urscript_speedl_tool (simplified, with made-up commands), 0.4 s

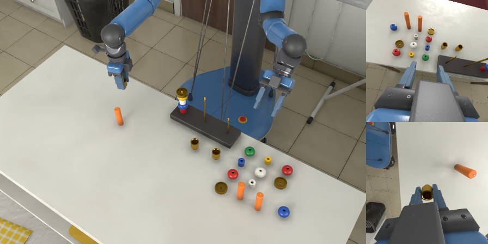R -269 1115 1086, 0 100 0, -27 0 -96, 29. L 229 1069 899, -40 71 -58, -82 0 57, 54. Camera 1217, -3 78 62, 100 4 0

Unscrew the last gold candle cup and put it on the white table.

right: speedl(in_tool([-0.068, -0.015, 0.076, 0.01, 0.01, 0.56]), a=5)
right: rq_move(187)
left: speedl(in_tool([0.000, 0.000, 0.000, 0.00, 0.00, 0.00]), a=5)
left: rq_move(108)
